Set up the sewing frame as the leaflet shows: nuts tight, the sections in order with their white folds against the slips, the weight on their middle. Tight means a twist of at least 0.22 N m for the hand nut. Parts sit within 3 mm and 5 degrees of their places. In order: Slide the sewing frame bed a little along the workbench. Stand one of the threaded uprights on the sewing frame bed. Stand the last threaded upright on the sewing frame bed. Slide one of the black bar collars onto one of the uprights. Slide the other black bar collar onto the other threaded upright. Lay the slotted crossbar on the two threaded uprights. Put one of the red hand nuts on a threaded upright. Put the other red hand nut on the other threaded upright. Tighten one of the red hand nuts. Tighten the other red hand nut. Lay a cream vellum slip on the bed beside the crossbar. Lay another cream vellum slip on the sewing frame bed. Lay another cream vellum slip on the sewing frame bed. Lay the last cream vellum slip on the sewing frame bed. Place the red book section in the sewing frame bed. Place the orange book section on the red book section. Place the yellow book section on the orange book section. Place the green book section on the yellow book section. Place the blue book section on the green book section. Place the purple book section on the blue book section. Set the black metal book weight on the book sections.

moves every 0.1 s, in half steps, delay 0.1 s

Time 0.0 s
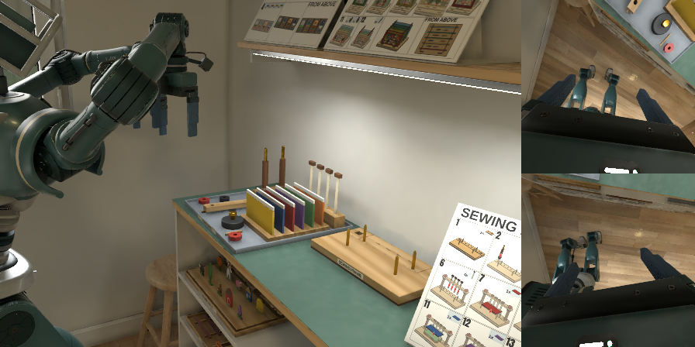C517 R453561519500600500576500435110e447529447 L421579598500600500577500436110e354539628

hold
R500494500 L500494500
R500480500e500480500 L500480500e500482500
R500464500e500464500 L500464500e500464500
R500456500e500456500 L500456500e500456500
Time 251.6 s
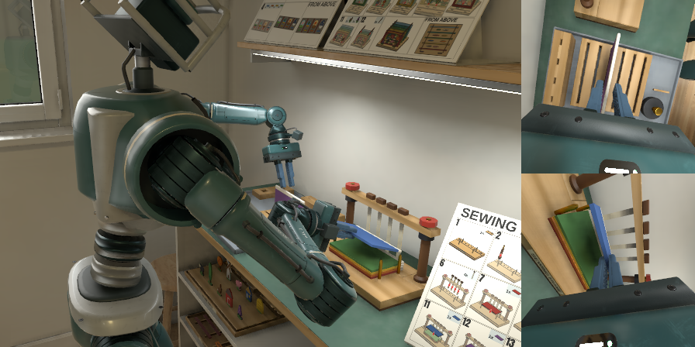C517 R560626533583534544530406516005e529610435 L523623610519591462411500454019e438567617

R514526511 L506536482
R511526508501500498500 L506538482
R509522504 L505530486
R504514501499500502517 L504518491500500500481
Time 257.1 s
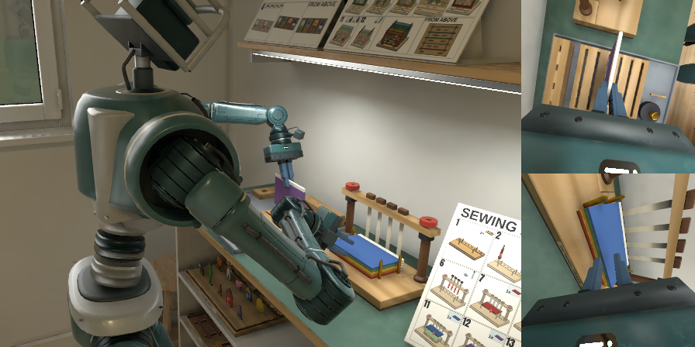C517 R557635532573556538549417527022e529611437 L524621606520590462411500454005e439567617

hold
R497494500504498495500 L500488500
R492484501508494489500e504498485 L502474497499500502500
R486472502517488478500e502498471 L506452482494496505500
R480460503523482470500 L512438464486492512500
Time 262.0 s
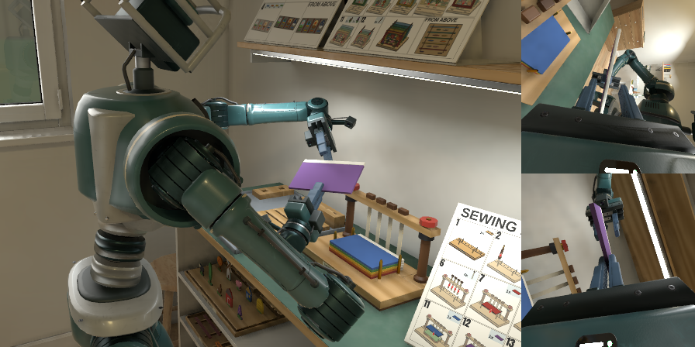C517 R539596535546450574462414466005e530608422 L543585556504543410461418459040e466569607

R526518479496530532500 L440540570529480502500e410478543
R533526482491530536500 L430556560535476504500
R535534487487528538500e484518515 L426562552536476505500
R536542492482526537500 L425564546535476504500
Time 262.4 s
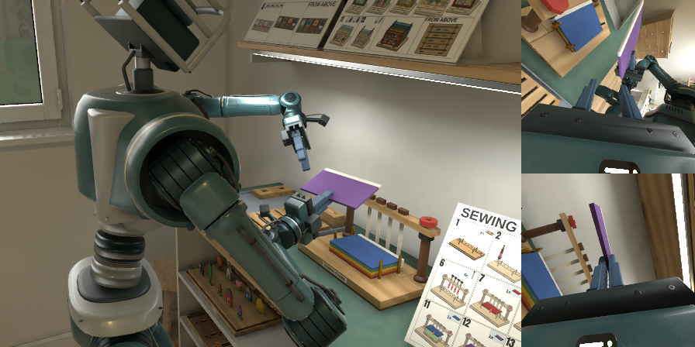C517 R545601530572470563479405478005e524615422 L529595570516563424471429435040e448565615

R537550498478522536500 L424566548536476502500
R539556502475520536500 L423568549538476503500
R537556508474516538500 L424566548536476505500
R533556510472510537500 L425564546536476505500
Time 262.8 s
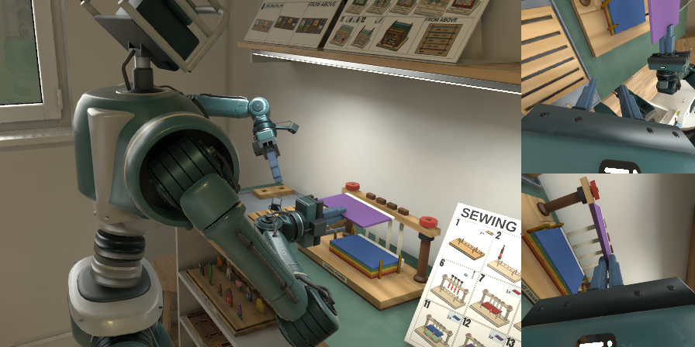C517 R553612530585502552504400497005e522617427 L512609581527581448487450415040e425562618

R530552510473506532500e514490528 L422564547538474503500
R523544510478504526500e515488526 L421562548536474502500
R516530509486504519500 L423564549535476504500
R508516506492502511500 L425560549535478504500
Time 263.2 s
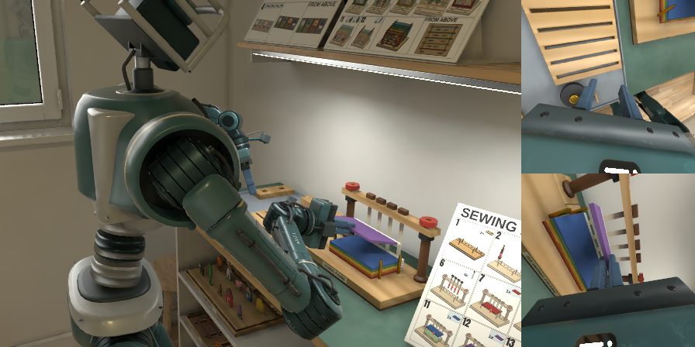C517 R559623533584530545527405514005e524616433 L495623591532592478506475403040e406560615

L429554547535478504500
L444542538528482503500
L464528525519488502500
L479516514510492500500
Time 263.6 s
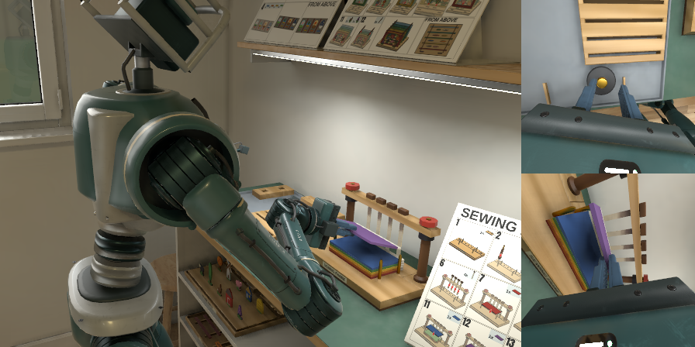C517 R560624533583534544530406516005e524616435 L481634600531595504521497402040e395557610

hold
L499500502502500501500
hold
hold
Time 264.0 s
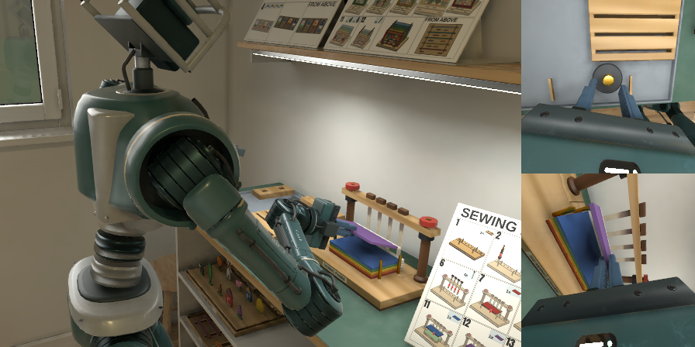C517 R560624533583534544530406516005e524616435 L479635601530595507523500403040e393556610

R506508502 L503510500
R511518506 L507520500499500502500
R514524508 L510532503
R514524508 L512540504
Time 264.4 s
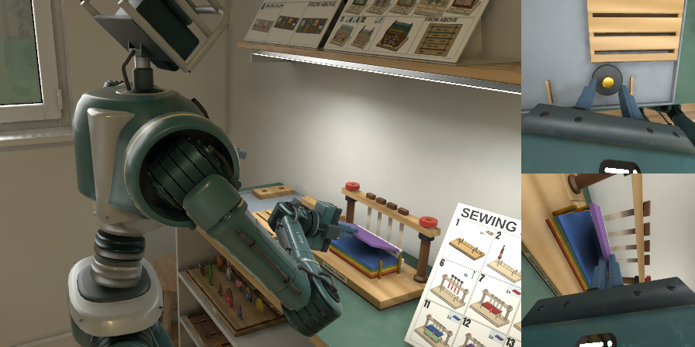C517 R561627534583534544530406516005e524616435 L480638601530595507523500403040e395557611

R511522506 L510536503
R506518502500500500517 L509524502500500500460
R503512500498500506500 L503512500
R498510499495500514500
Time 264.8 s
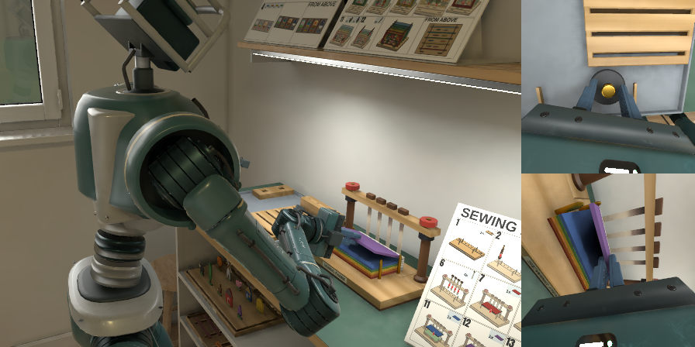C517 R563631535583534544530406516011e523616436 L482645602530595507523500403034e400560613

R497510498490500520500
R494512495486500525500 L500500500
R484510491488500523500
R476508489490500520500
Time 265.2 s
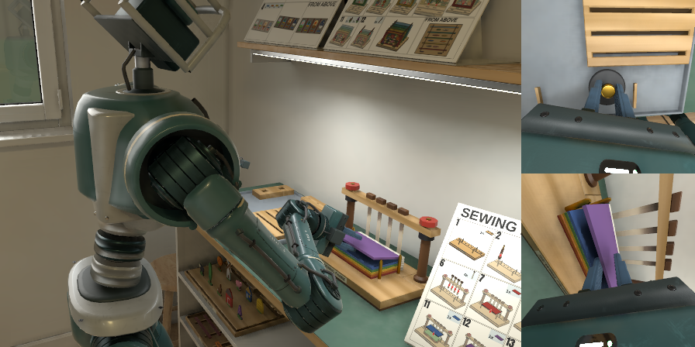C517 R562633534577550540544413524022e524615437 L482645601530595507523500403023e400560613

R474504488
R477500488498500503500
R487500490
L500498500
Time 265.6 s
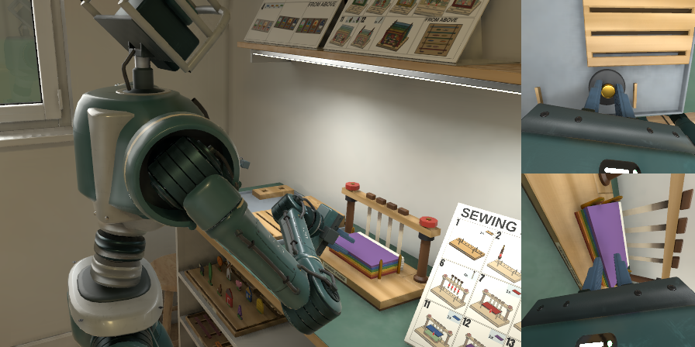C517 R557634532573557538550418527022e524616437 L482645601530595507523500403023e400560613

R500500500 L500490500
L500478500
L503462500
L500458500
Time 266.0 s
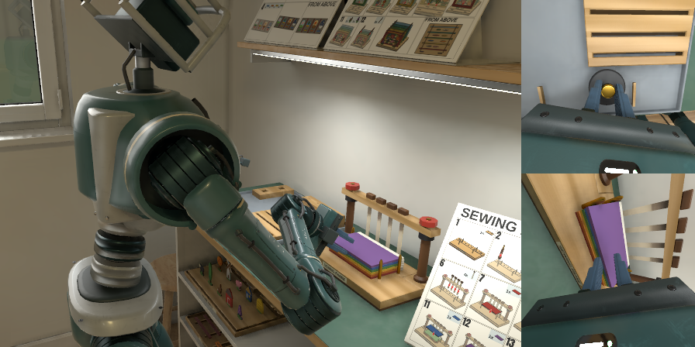C517 R557634532573557538550418527022e524616437 L482643602529595507523500403023e399559613

L500458500
L500466500
L500480500
hold
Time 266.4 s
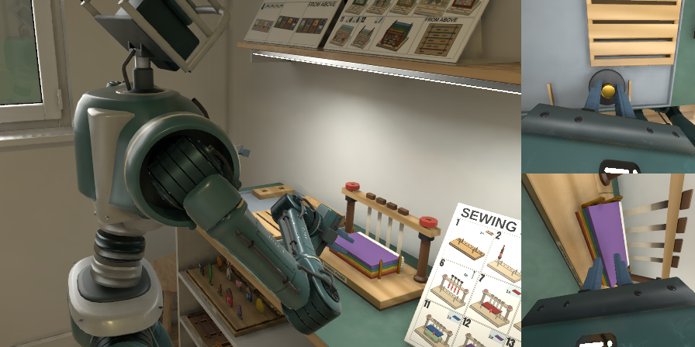C517 R557634531573557538550418527022e524616437 L482635602529595507523500403023e397558611

hold
hold
R502494491500496500500 L510492490
R502484481500490500500 L524488481
R504472465502482501500 L545478467501502498500
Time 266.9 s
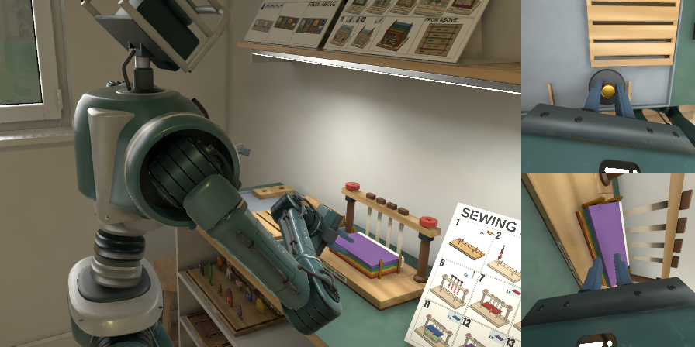C517 R557634531572557539550418528022e524616436 L483635601529595507523500403023e397558612

R506462449502474501500 L565470451
R506452442500468500500e527448400 L576466439498502499500
R507448438500466500500 L581468436498502499500e604516518
R505448436500466500500 L583466437501504498500e613514510
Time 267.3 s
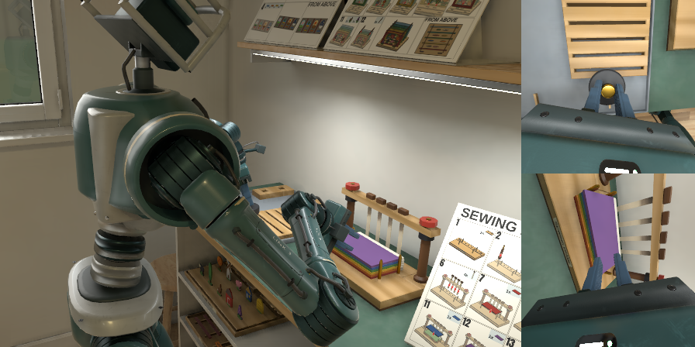C517 R558626521564557552544418536022e529609419 L496630591530595506522500402023e411563616

R504448435500464500500 L583464437501504498500e612514502
R502448434500464500500 L582470434e613512493
R504448435500466500500 L584472435498502499500e612506484
R503454440500468503500 L584476435e608506476
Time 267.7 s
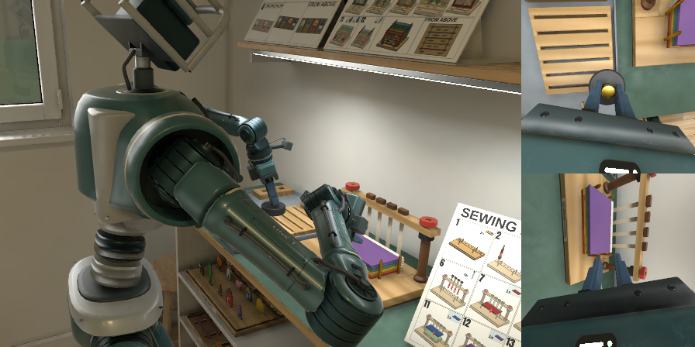C517 R559614507548557567533418546022e530592395 L515624578530595506520500402023e436566617

R502456444502470501500 L584480435500504497500e605502467
R503468457500478500500 L583488433e605500457
R502480474500486500500 L585492434501502498500
R501492488 L588498433501502498500
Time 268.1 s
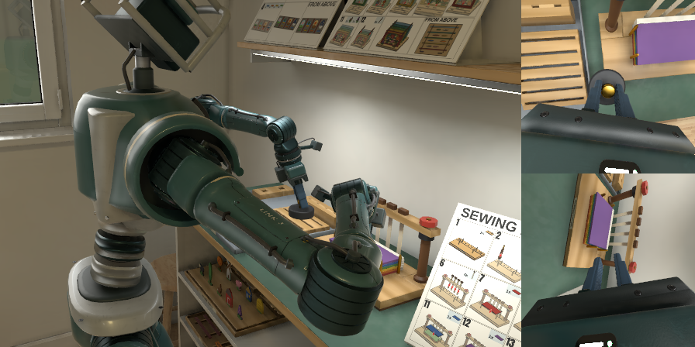C517 R560605495533557575523418552022e525576380 L533620564530595505518500402023e460567610

L588502433498504499500
L585504434
R499500502 L584504435501502498500
L577508441501502498500
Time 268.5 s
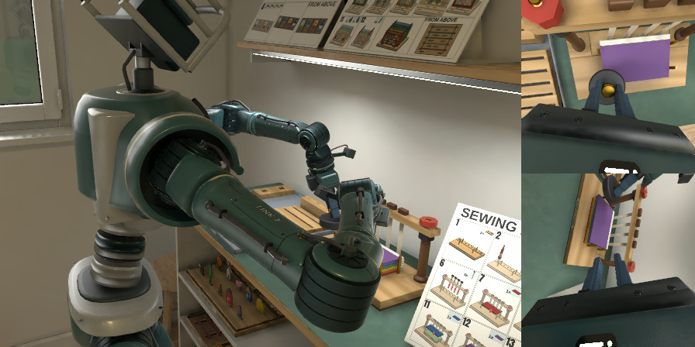C517 R560604493531557576521418553022e524574379 L553621549530595504516499401023e480569597

L571512446500504497500e555502431
L549514465e533502452
L527512480e520504470
L509508494e510504487
